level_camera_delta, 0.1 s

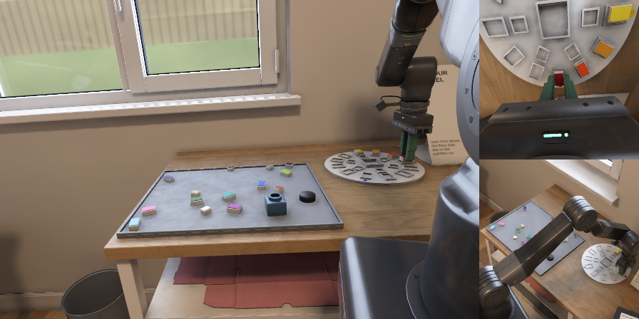R 458 277 760, 0 100 1, 1 -1 100, 18. Base. Camera 312, -2 32 95, 100 7 0

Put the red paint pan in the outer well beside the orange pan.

R500506501500499500495 B500500500
